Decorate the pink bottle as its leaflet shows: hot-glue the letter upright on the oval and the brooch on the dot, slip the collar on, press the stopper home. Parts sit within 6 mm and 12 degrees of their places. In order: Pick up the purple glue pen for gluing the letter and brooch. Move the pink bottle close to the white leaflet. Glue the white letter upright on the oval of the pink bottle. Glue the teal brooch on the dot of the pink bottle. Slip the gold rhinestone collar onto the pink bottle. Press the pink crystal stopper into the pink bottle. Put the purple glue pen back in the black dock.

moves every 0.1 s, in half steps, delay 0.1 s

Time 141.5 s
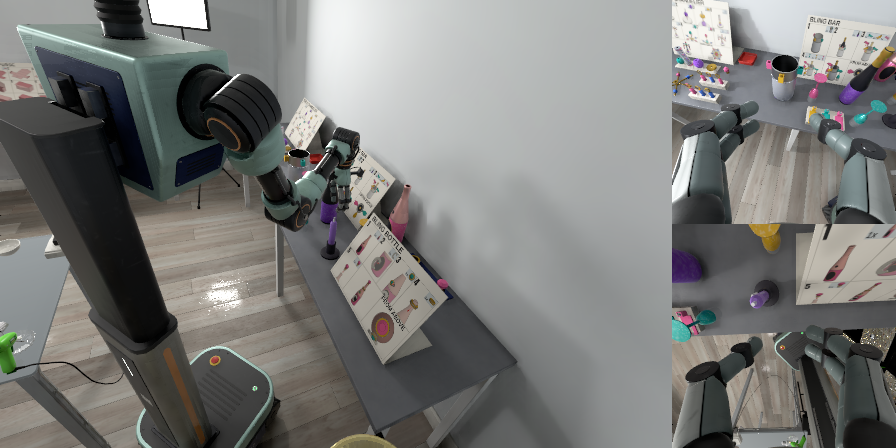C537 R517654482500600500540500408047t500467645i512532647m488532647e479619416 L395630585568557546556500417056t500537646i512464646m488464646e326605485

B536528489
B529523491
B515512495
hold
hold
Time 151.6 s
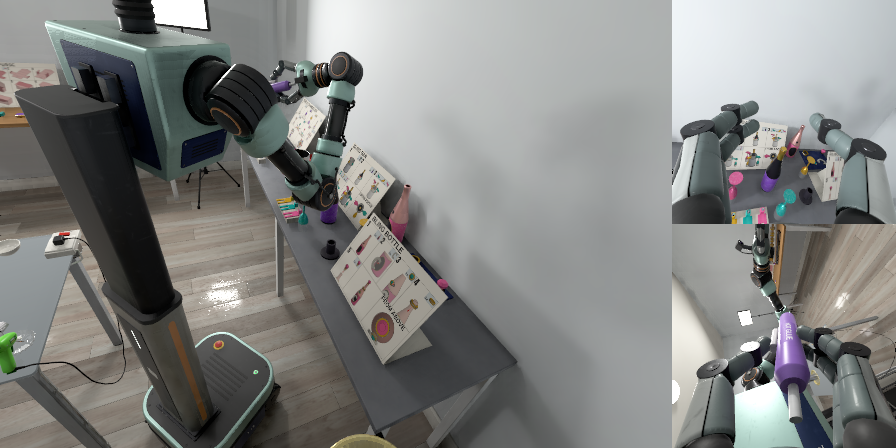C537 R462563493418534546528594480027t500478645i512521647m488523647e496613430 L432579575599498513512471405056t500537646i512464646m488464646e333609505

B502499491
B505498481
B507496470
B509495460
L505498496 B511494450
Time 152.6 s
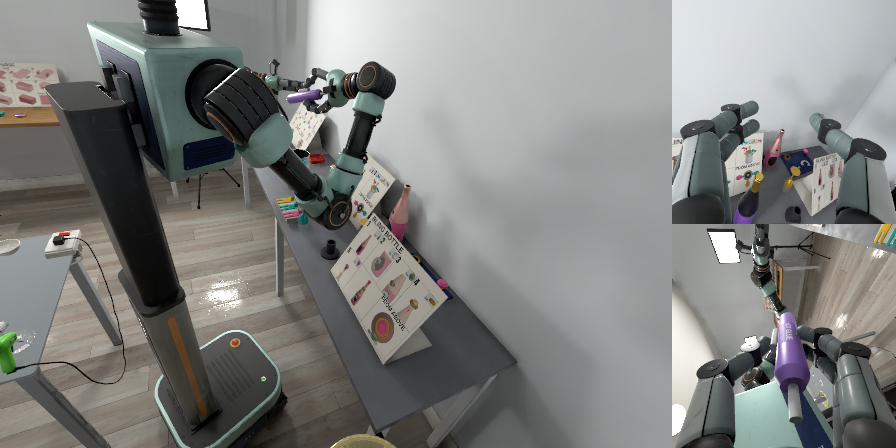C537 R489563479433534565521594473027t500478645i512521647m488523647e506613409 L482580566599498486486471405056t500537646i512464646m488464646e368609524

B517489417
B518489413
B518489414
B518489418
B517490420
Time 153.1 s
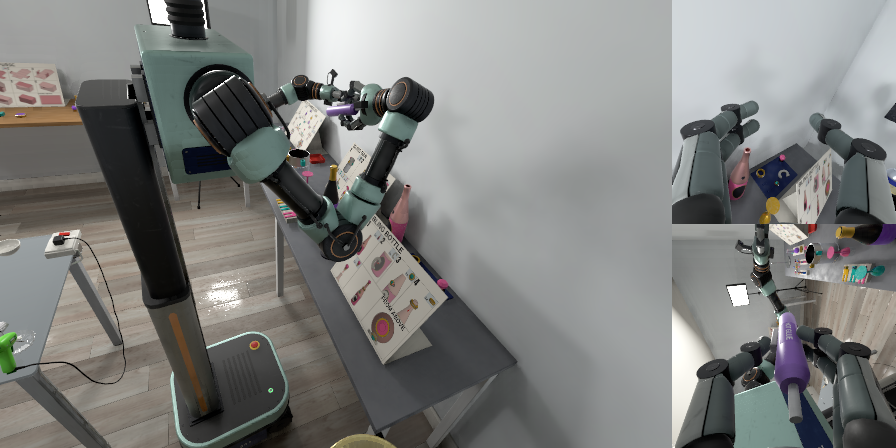C537 R515563454455534582512594468027t500478645i512521647m488523647e510613382 L533580539591498458459471413056t500537646i512464646m488464646e412609533

B516490424
B515491430
B514492436
B512494445
B510494453
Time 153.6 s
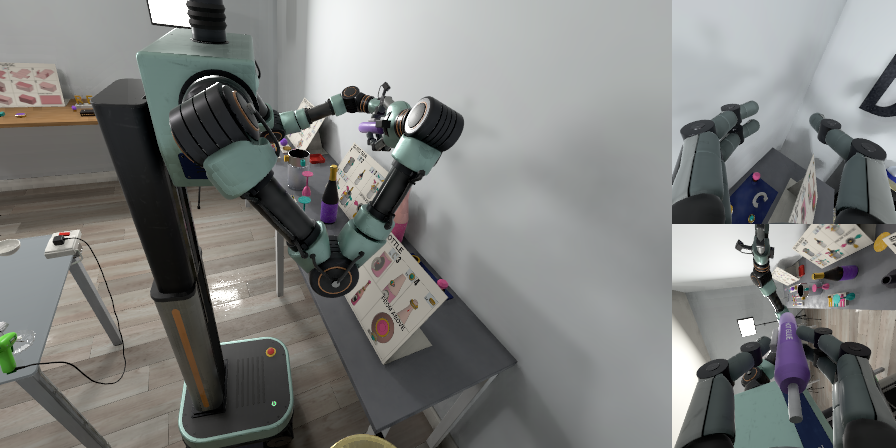C537 R530563426478534591504594466027t500478645i512521647m488523647e507613358 L571579504577498436438471427056t500537646i512464646m488464646e452609529

B508495462
B506497472
B504498483
hold
hold
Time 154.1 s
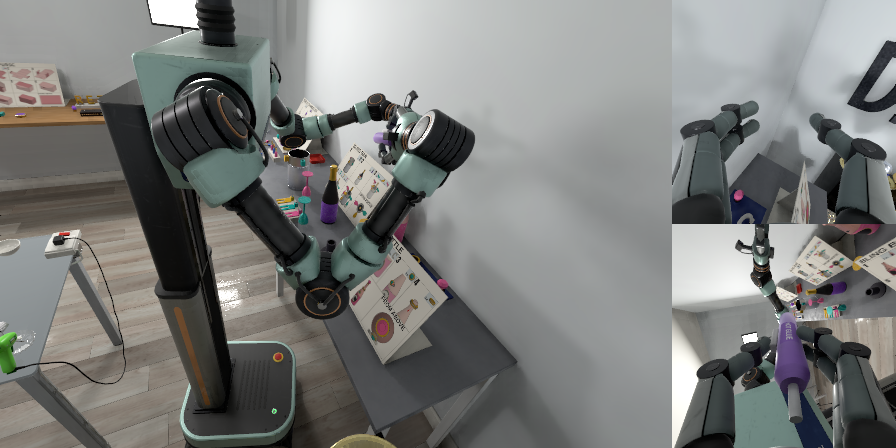C537 R535563411489534593499594466027t500478645i512521647m488523647e503613348 L585579484568498427429471435056t500537646i512464646m488464646e470609524

hold
hold
Rt500504499m500494498
hold
hold
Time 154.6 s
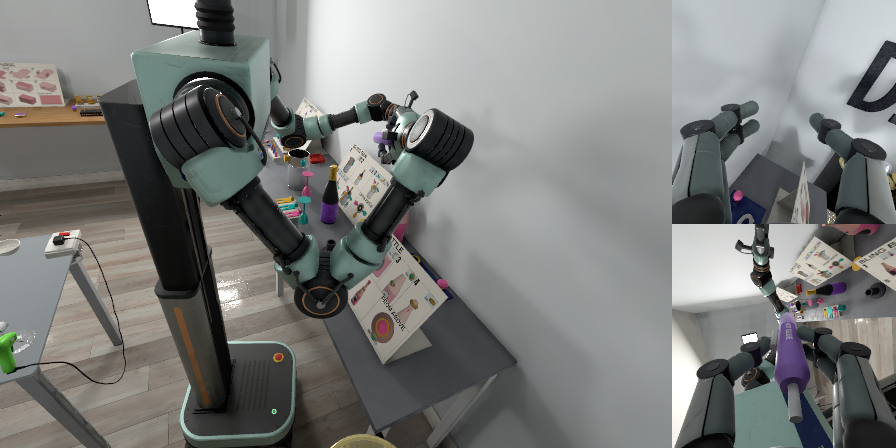C537 R535563412490534593499594466027t500478645i512521647m488522647e503613348 L584579484568498427429471435056t500537646i512464646m488464646e470609524

hold
hold
L496500501
L499514513505496503500
L503532526510494506500
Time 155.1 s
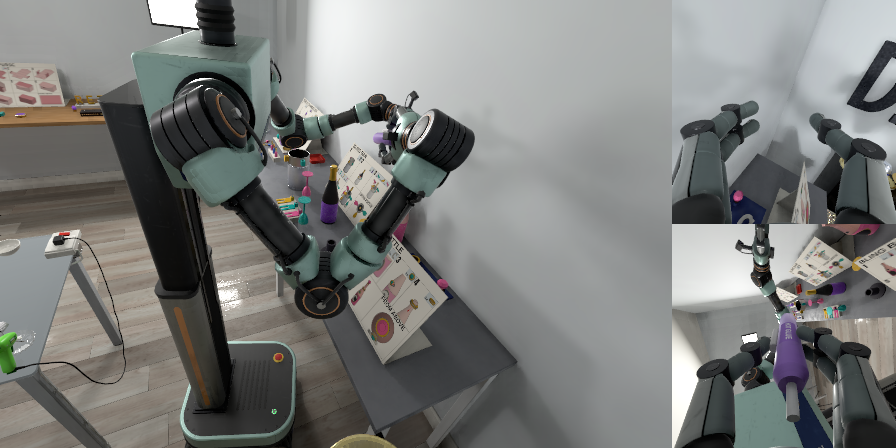C537 R535563412490534593499594466027t500478646i512521647m488522647e503613348 L585580484568498427429471435056t500537646i512464646m488464646e470609524

L504552545517490510500
L502566562523488515500
L499578575527486518500
L497582582532484518500
L496586586532484518500
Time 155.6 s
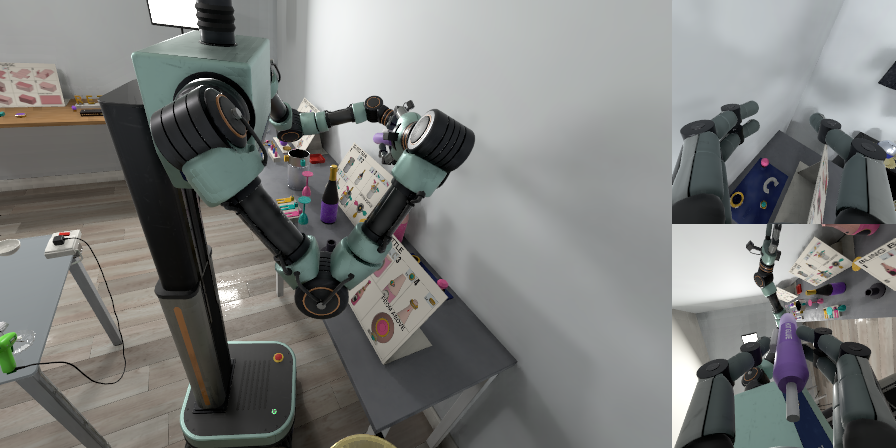C537 R535563412490534593499594466027t500478646i512521647m488522647e503613348 L586597499574519435439477424056t500537646i512464646m488464646e466605529

L493586585529484517500
L492588585529482517500
L491584583527482516500
L487584584527482516500
L485584583527480516500
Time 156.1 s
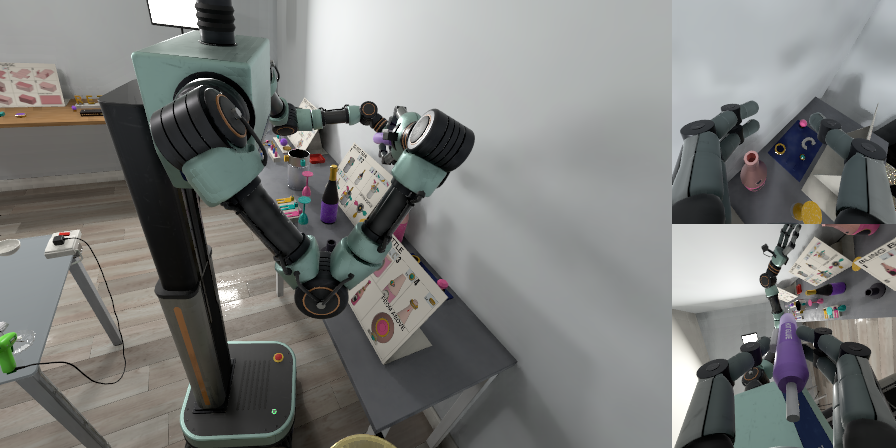C537 R535563412490534593499594466027t500478646i512521647m488522647e503613348 L584620522577545455454489412056t500537646i512464646m488464646e461602534

L485582568524482512500
L488578549519488509500
L492564525
L495546505
L497524497500498500500
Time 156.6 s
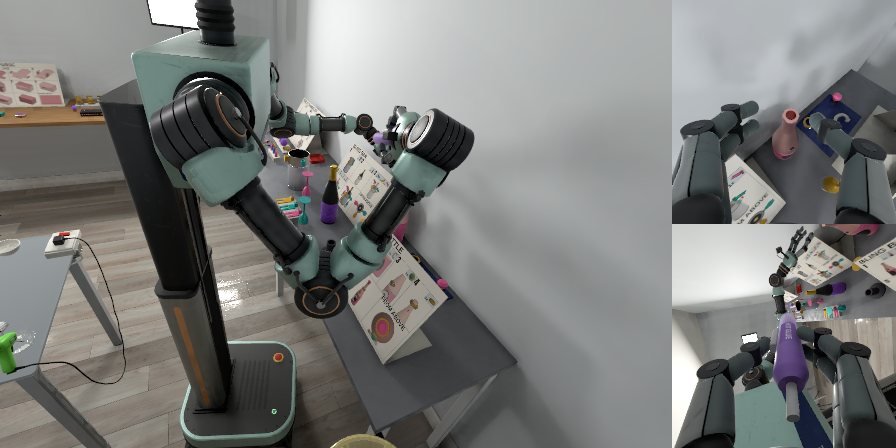C537 R535563412490534593499594466027t500478646i512521647m488522647e503613348 L582640536577557471464500407056t500537646i512464646m488464646e460604533

L497506497
hold
hold
hold
L513488486502504499500
L528480474502508499500
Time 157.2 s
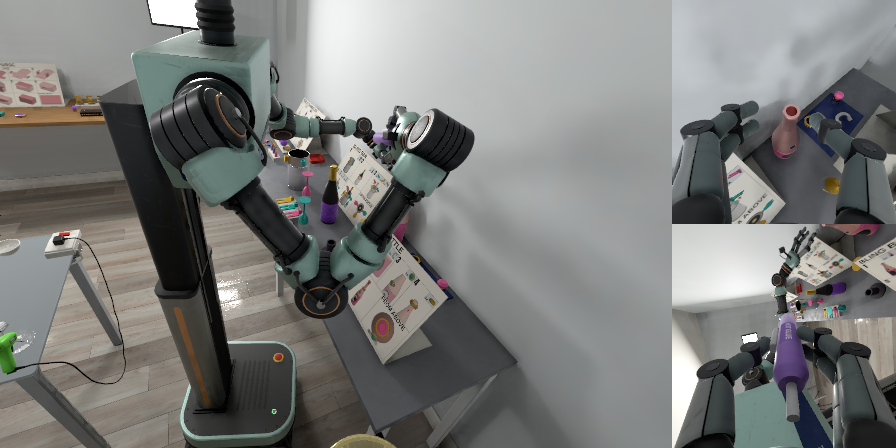C537 R535563412490534593499594466027t500478646i512521647m488522647e503613348 L582643536577557471465500406056t500537646i512464646m488464646e460605531

L538486465502508499500
L534504466501506502500
L519524476
L504532491500502500500
L495524497
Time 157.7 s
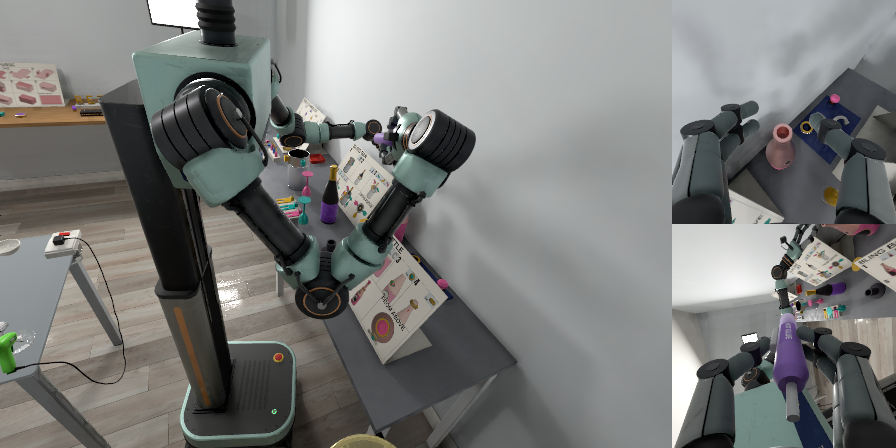C537 R535564412489534593499594466027t500478646i512521647m488522647e503613348 L590644529575558467460500408056t500537646i512464646m488464646e469608525

L496506499
hold
hold
L499516498
L499536498500498500500
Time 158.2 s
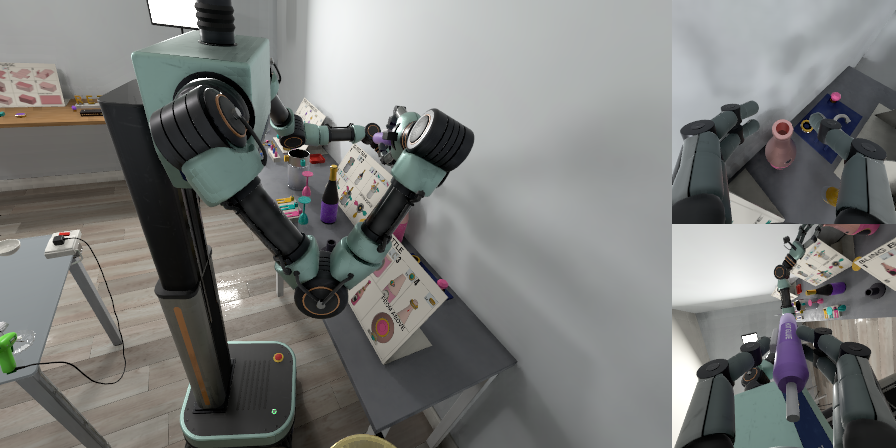C537 R535563412490534593499594466027t500478646i512521647m488522647e503613348 L589646529575558467460500409056t500537646i512464646m488464646e469609524

L497556497
L498564499
L498558499
L498540499
L498520499
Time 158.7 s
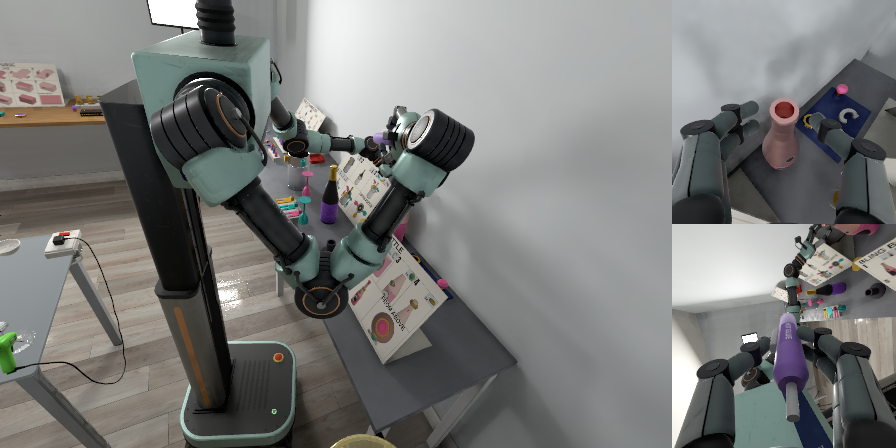C537 R535563412490534593499594466027t500478646i512521647m488522647e503613348 L589661529575557467460500408056t500537646i512464646m488464646e472611519

hold
L497498497
hold
Lt500496500i500504500m500504500
Lt500495500i500505500m500505500
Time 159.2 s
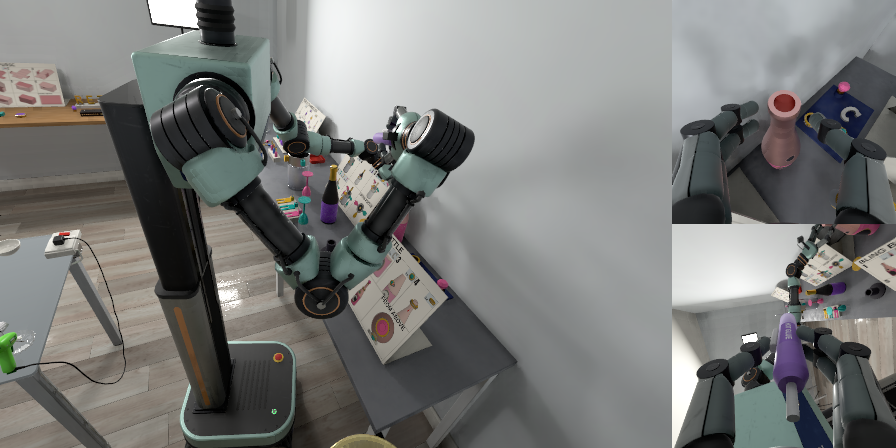C537 R535563412490534593499594466027t500478646i512521647m488522647e503613348 L589663529575558468460500408056t500537646i512464646m488464646e473612518

Lt500495500i500505500m500505500
Lt500495500i500505500m500505500
Lt500495500i500505500m500505500
Lt500495500i500505500m500505500
Lt500495500i500505500m500505500
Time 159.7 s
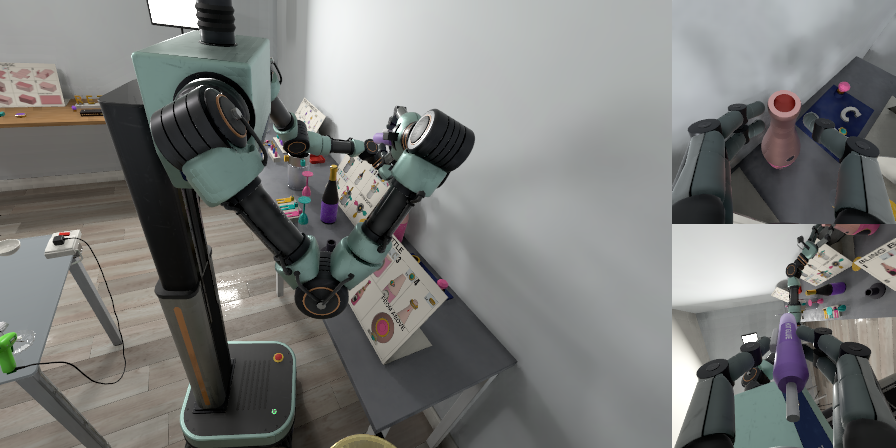C537 R535563412490534593499594466027t500478646i512521647m488522647e503613348 L589663529575558468460500408041t500530646i512472647m488472647e473612518

Lt500495500i500505500m500505500
Lt500495500i500505500m500505500
Lt500495500i500505500m500505500
Lt500495500i500505500m500505500
Lt500495500i500505500m500500501
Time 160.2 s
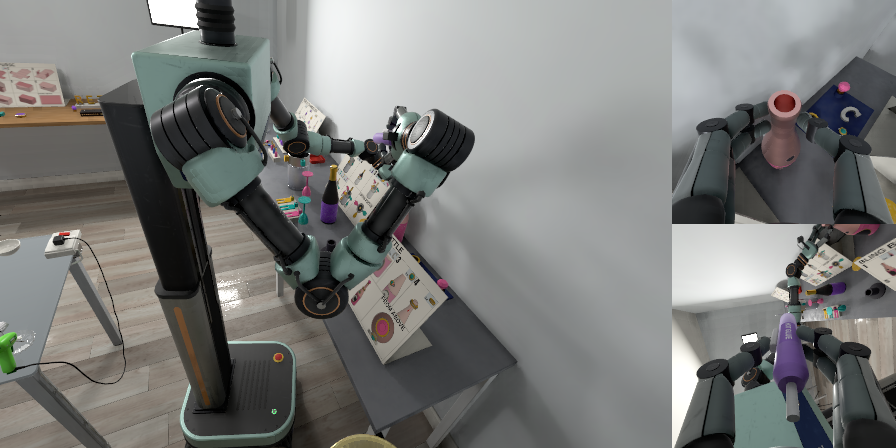C537 R535563412490534593499594466027t500478646i512521647m488522647e503613348 L589663529575558468460500408026t500522646i512479647m488479647e473612518

Lt500496498i500502499m500503499
Lt500488495i500508497m500509497
Lt500481492i500514495m500516494
Lt500479491i500516494m500517494
Li500516494m500517494
L496492499i500516494
L498476499
L498452499
L496428499499502498500
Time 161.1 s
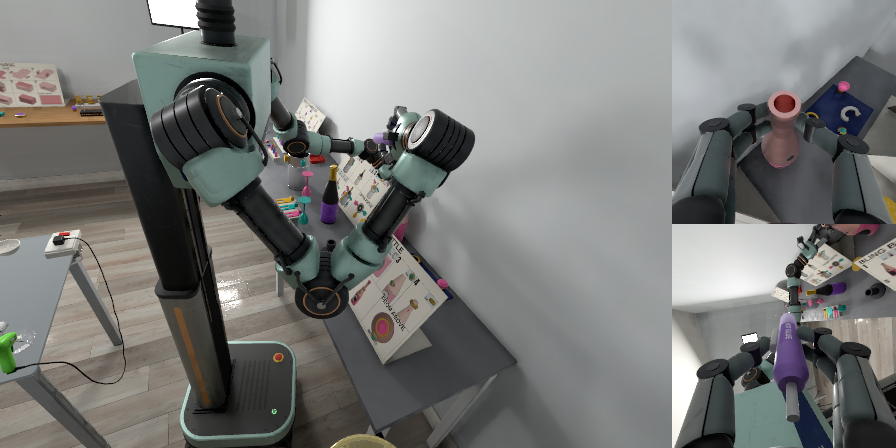C537 R535563412489534593499594466027t500478646i512521647m488522647e503613348 L589662529575558468460500408022t500520645i512481646m488480646e473612519

L488414501499508498500
L469392500499522498500
L451382496500536500500
L433380489500548500500
L420388480499554498500
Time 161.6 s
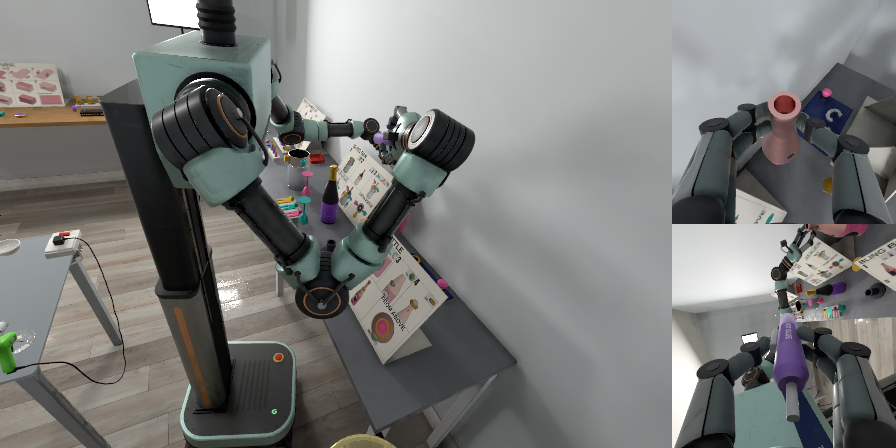C537 R535563412489534593499594466027t500478646i512521647m488522647e503613348 L584640529570558458448500414022t500520645i512481646m488480646e467606529

L409398470499558498500
L403408462499560498500
L398418452500560500500
L392430446498560501500
L388442439498560501500
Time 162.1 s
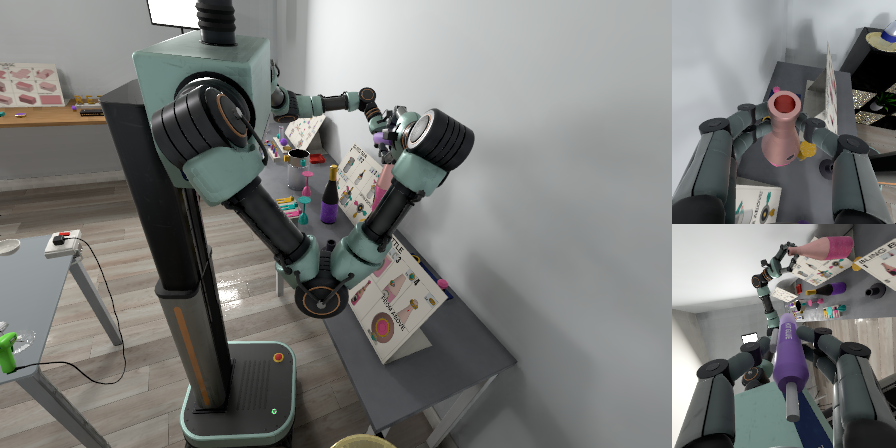C537 R535563412489534593499594466027t500478646i512521647m488522647e503613347 L562616521542558430414501449022t500520645i512481646m488480646e460592542

L389456432498558501500
L394470421498554501500
L402484410498548501500
L411500398498538501500
L419512389498528501500
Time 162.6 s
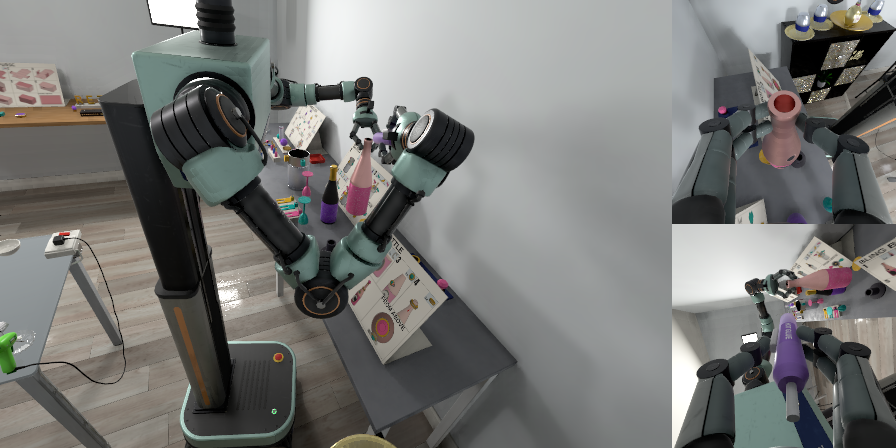C537 R535563412489534593499594466027t500478646i512521647m488522647e503613347 L535607501505558419400500494022t500520645i512481646m488480646e453585547

L430526384498516501500
L440538383498504501500
L450548383500490500500
L458552383500478500500
L461544386499468498500
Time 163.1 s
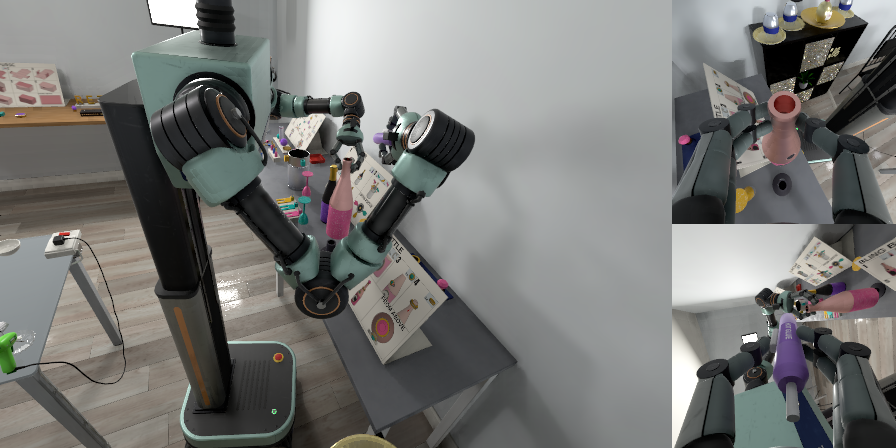C537 R535563412489534593499594466027t500478646i512521647m488522647e503613348 L519616472496558419400499505022t500520645i512481646m488480646e445594542

L465528400498464499500
L465506429498476499500
L465494455
L478490479
hold
